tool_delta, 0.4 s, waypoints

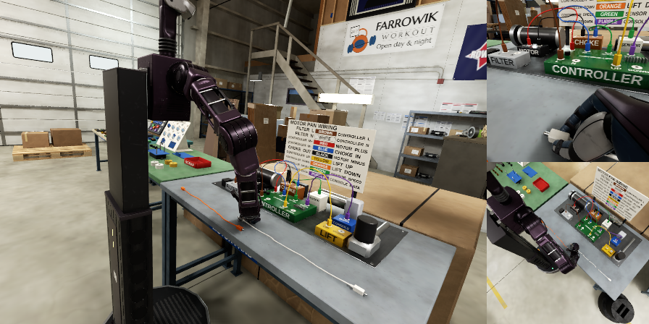R 34 451 868, -44 76 48, 74 0 68, 3, tips 14 27 105, 13 48 105, 6 37 61, -8 33 55, -18 33 49. Base. Camera 463, 2 24 97, 100 -8 0

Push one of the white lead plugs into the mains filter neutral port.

R516501484500500500497t500506498i501494498m500500496r500500496l501500498 B500500500
